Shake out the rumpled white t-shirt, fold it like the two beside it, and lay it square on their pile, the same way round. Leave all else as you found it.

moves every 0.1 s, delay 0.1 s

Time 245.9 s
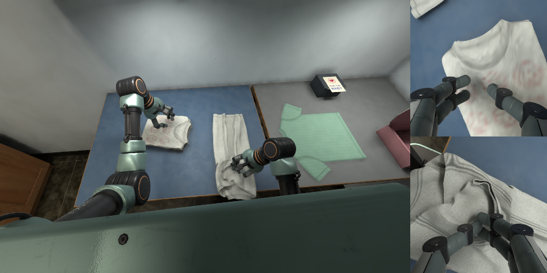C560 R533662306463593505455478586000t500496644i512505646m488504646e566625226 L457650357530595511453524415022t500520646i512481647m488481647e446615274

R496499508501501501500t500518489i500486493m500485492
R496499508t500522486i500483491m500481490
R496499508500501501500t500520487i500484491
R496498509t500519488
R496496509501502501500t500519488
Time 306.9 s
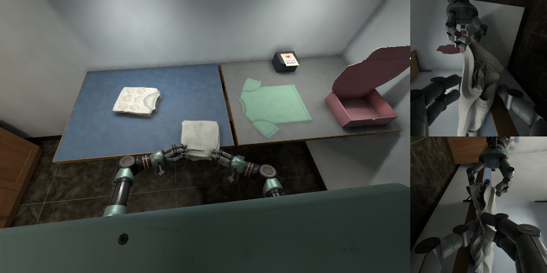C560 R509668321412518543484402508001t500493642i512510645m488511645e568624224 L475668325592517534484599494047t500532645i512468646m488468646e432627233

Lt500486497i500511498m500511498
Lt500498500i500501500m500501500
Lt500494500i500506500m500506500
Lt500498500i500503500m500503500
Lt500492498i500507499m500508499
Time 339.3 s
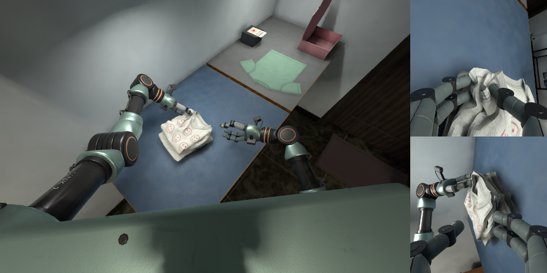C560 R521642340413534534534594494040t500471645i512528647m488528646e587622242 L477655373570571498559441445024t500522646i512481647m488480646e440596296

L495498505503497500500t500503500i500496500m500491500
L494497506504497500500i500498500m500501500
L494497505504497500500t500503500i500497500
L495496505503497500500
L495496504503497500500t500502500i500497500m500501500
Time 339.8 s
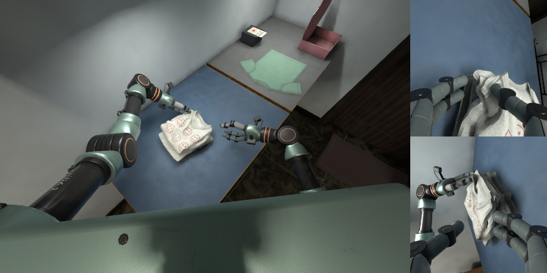C560 R521642340412534534534594494040t500471645i512528647m488528646e587622241 L475654376570571505561444444033t500525646i512477647m488473647e439597294

L495496504503497500500t500501500i500499500m500501500
L495493503t500502500i500497500m500499500
L495489503501499500500t500501500i500499500m500499500
L494485502t500503500i500497500m500497500
L495482501t500501500i500499500m500499500
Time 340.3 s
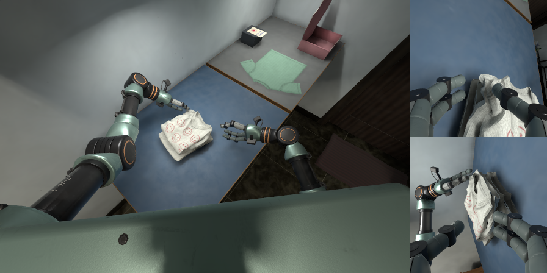C560 R521642340413534534534594494040t500471645i512528647m488528646e587622241 L472651379570571511563446445037t500528646i512473647m488473647e437599293

L496480499t500503500i500497500m500497500
L497480498t500501500i500499500m500499500
L497479496t500503500i500497500m500497500
L498478494t500501500i500499500m500499500
L497477493t500502500i500497500m500497500
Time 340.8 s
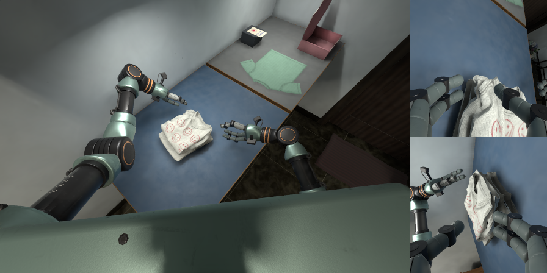C560 R521642340412534534534594494040t500471645i512528647m488528646e587622241 L470641378570571511564446445044t500531646i512470647m488470647e437600292

L497477492t500501500i500499500m500499500
L497476492t500503500i500497500m500497500
L498477491
L498483492
L499491495
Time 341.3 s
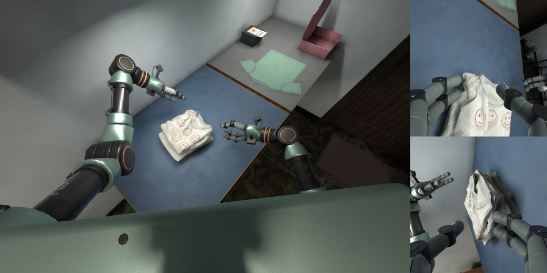C560 R521642340412534534534594494040t500471645i512528647m488528646e587622241 L469629375570571511564446445049t500534646i512468647m488467647e436602290

hold
hold
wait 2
Lt500499500
Lt500487503i500505502m500505502
Lt500465502i500509506m500509506
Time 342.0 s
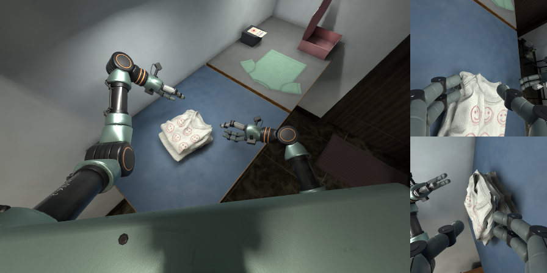C560 R521642340413534534534594494040t500471645i512528647m488528646e587622241 L469628374570571511563446445049t500533646i512467647m488467647e436602290

Lt500446495i500519508m500519508
Lt500441482i500520506m500520506
Lt500460483i500514502m500514502
Li500508500m500508500
Lt500483489i500507499m500507499
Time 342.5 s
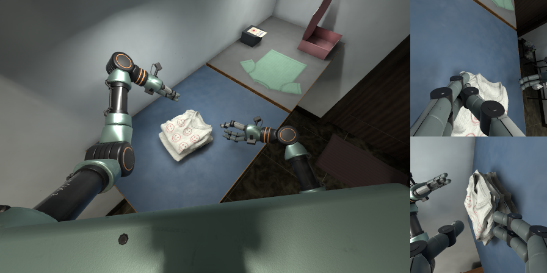C560 R521642340413534534534594494040t500471645i512528647m488528646e587622241 L469628374570571511563446445000t500480644i512478657m488478657e436602290

Lt500485490
L500499498500499499500t500486490i500507500m500507500
L500501496498496496500
L500502493497493494500t500487490
L500503491496491492500i500511499m500511499
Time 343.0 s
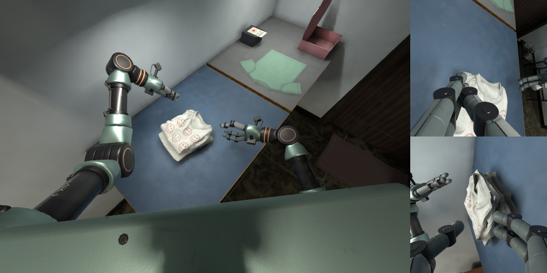C560 R521642340412534534534594494040t500471645i512528647m488528646e587622241 L469629373572569512563443448000t500479644i512475658m488475658e435604288

L501502491495490491500t500485488i500512499m500512499
L501503491494489490500t500484487i500512499m500512499
L502503491494489490500t500484487
L501504490494488490500i500512498m500512498
L501503489494488489500t500483486
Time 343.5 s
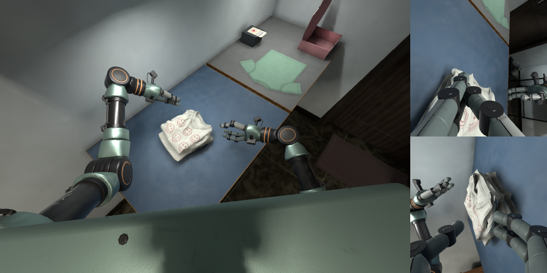C560 R521642340413534534534594494040t500471645i512528647m488528646e587622241 L470631370579558520561428466000t500482644i512478658m488478658e433612279

L501503489495488489500t500482485i500510499m500510499
L502504489494488489500t500482485
L502504489494488489500t500479482i500508499m500508499
L502504489494488489500t500480482
L502504490494488489500i500508499m500508499
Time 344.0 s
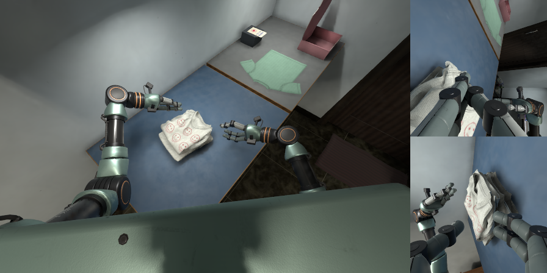C560 R521642340412534534534594494040t500471645i512528647m488528646e587622242 L471633365583545533551415487000t500482644i512479658m488479658e432619266

L502503490494488489500t500482483
L502503490495488490500
L502503490495489490500i500507499m500507499
L502503490495489490500t500483484
L502503491495490491500
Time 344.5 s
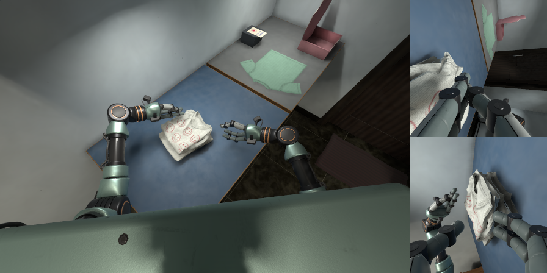C560 R521642340412534534534594494040t500471645i512528647m488528646e587622242 L472634361582534546535407505000t500483643i512479658m488479658e434624254

L502502491495490491500t500483484
L501504493496492493500
L501511495498495496500t500482483
L500517498t500483483
L500520499t500482483
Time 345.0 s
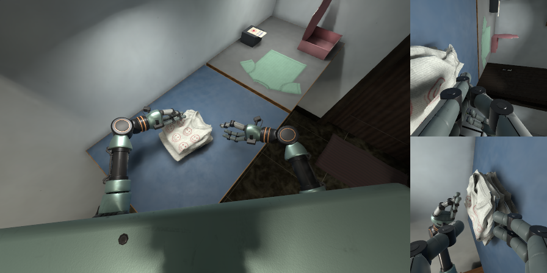C560 R521642340413534534534594494040t500471645i512528647m488528646e587622242 L473637358579528555523404515000t500484643i512481657m488481657e436626247

L500519499
L500518499500500500500t500482484
L500515499t500479484
L500512499t500478484i500506499m500506499
L500509499t500476483i500507499m500507499
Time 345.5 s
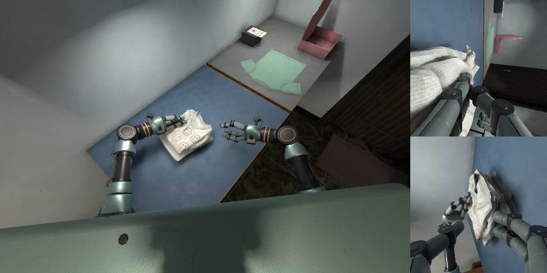C560 R521642340413534534534594494040t500471645i512528647m488528646e587622242 L473648358579528555523404516000t500485643i512481657m488481657e436626247

Lt500479486i500508499
L500501499t500479485i500510498m500509498
Lt500479485i500511498m500511498
Lt500480486i500513498m500513498
L499500499t500480486i500513497m500514497
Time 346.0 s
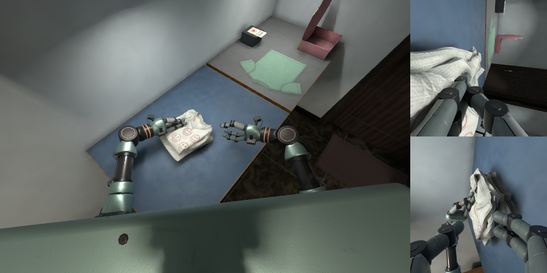C560 R521642340413534534534594494040t500471645i512528647m488528646e587622242 L473649358579528555523404515000t500482644i512481657m488480657e436626247

Lt500480486i500516496m500514497
Lt500481487i500517496m500512498
Lt500481488i500515496m500513497
Lt500482488m500514497
L500497499t500483489i500515496m500515496
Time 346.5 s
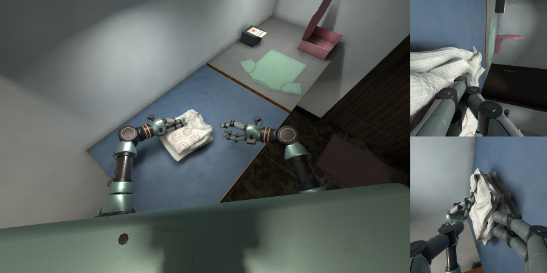C560 R521642340413534534534594494040t500471645i512528647m488528646e587622242 L473650358579528555523404516000t500481645i512483657m488480657e436626247

L500494499t500484490i500515496m500516496
L500489499i500516496m500515496
L500483499i500517495m500512498
L499479500i500512497m500511498
L499474500i500506499
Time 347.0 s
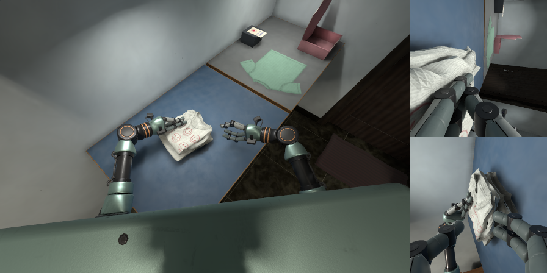C560 R521642340413534534534594494040t500471645i512528647m488528646e587622242 L473645358579528555523404516000t500481645i512484656m488480657e436626247

L498472501i500504500m500511498
L498472502
L497475503t500485491i500505500m500511497
L496478504m500511497
L496485504t500486491i500508499m500510496
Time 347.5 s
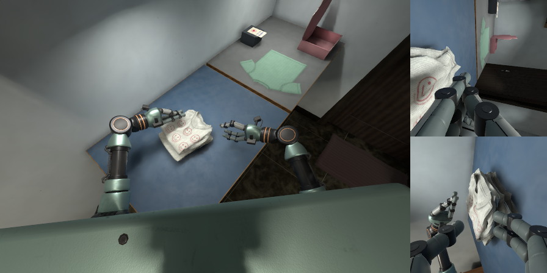C560 R521642340413534534534594494040t500471645i512528647m488528646e587622242 L472632359579528555523404516000t500481645i512479658m488480657e434625249

L498492502i500511498
hold
Li500509499m500506498
Li500506499
L499503500t500489492m500507499
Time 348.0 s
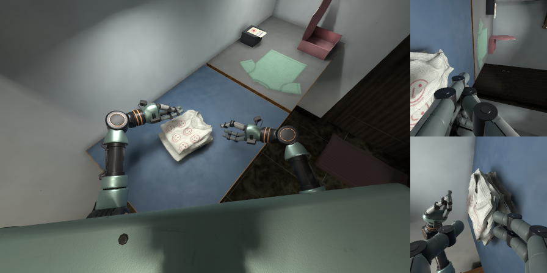C560 R521642340413534534534594494040t500471645i512528647m488528646e587622242 L471629360579528555523404516000t500478643i512477658m488480656e434625250

L497511501500499500500i500512499
L494519503500498500500m500507500
L493525504500497500500t500488491m500506500
L494526504t500488490m500508499
L496526502i500510499m500506500
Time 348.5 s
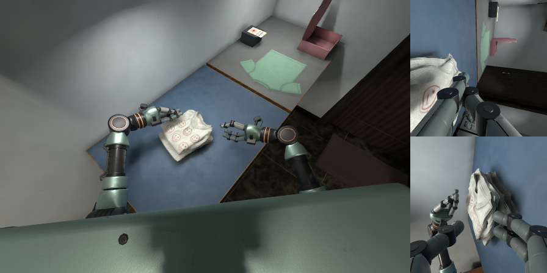C560 R521642340413534534534594494040t500471645i512528647m488528646e587622242 L469638362577528557522404516000t500479643i512478658m488479657e433625250

L499523500t500487489
L500518499t500487489m500505500
L500513499t500487488i500509499m500504500
L500509499t500482485i500509499m500503500
L500504499t500481485i500510499m500506499
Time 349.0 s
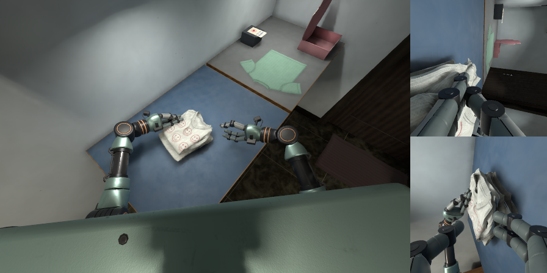C560 R521642340413534534534594494040t500471645i512528647m488528646e587622242 L468648362577528557522404516000t500480643i512478658m488478658e433625250

L500500499t500479484m500510499
L500493499t500481486i500511499m500511498
L500484499t500482487
L501478495t500481486m500514498
L503475488500501500500t500483487i500512498m500512498
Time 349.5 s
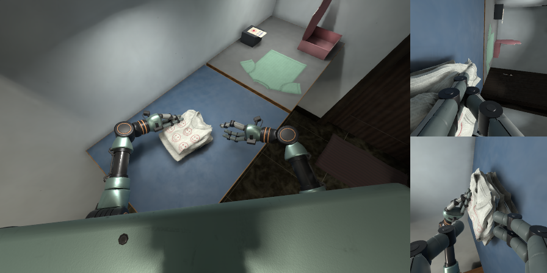C560 R521642340413534534534594494040t500471645i512528647m488528646e587622242 L468645362577528557523404516000t500479643i512478658m488479657e433625249

L506479480500503500500t500482487m500509499
L509485473501505500500t500482487m500507499
L511494469500505499500m500506499
L511503469500505499500t500483488m500507499
L509511474500504499500t500484488m500505500
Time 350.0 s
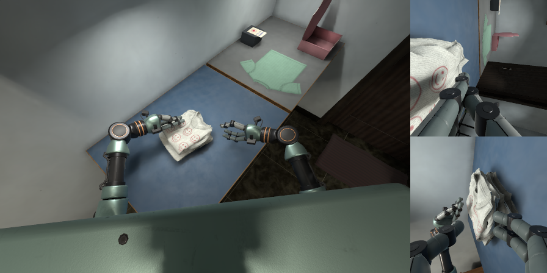C560 R521642340412534534534594494040t500471645i512528647m488528646e587622242 L473638350580528553523404515000t500479644i512478658m488478658e434627240

L506518481500503500500t500484489i500511498m500504500
L504520489500502500500t500485490i500511497m500505499
L502519495m500508499
L500515499t500486491m500506499
L499511499i500506499m500510499
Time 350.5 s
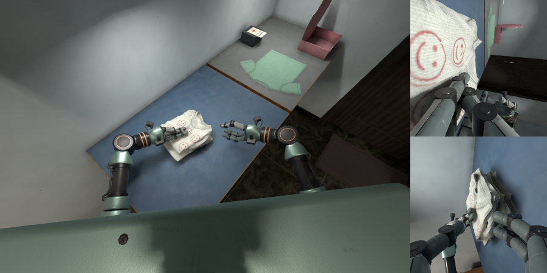C560 R521642340413534534534594494040t500471645i512528647m488528646e587622242 L475647344582528549524404514000t500477642i512479657m488477658e436627236

Lt500487491i500507499
Lm500511499
L500493500m500509499
L500484500m500508499
L502477498501501500500i500509499m500510499
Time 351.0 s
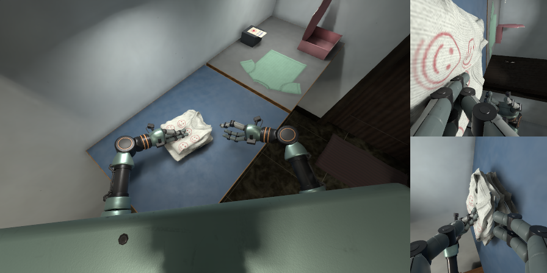C560 R521642340413534534534594494040t500471645i512528647m488528646e587622242 L475648344582528549524404515000t500477642i512479657m488475658e436627236

L507476494t500486490m500511499
L513480490500502500500m500512499
L518486486500503500500t500486491i500507499m500510499
L520494485500504500500i500507500m500509498
L521501485500504500500t500487491m500509498
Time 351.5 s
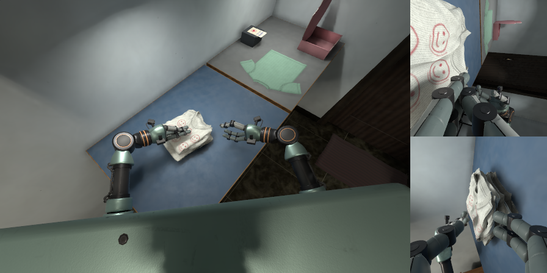C560 R521642340413534534534594494040t500471645i512528647m488528646e587622242 L481638340584528547524404513000t500477643i512478657m488476658e442627233

L517509487m500510498
L512516490500502500500t500487491i500509499m500510497
L507520494t500488491i500511499
L502520497m500508497
L500515499t500488492
